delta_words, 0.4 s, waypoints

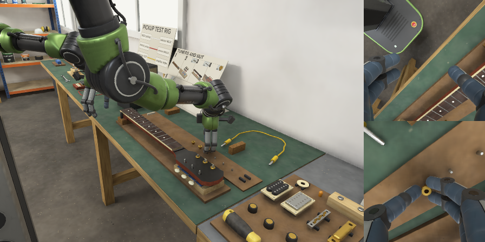R 104 474 808, 0 100 1, 9 1 -100, 6, tips 0 -12 145, 12 11 146, -12 12 147. L -293 355 872, 1 100 0, 34 0 94, 65, tips 0 42 145, 12 -41 147, -12 -41 147. Base. Camera 505, 1 42 91, 100 -2 0

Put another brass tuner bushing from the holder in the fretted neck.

R left 6 up 59 near 30 tipnear 1 close 4t500502499i500499500m500498499 L right 0 open 1t500500500i500499500m500500500 B500500500
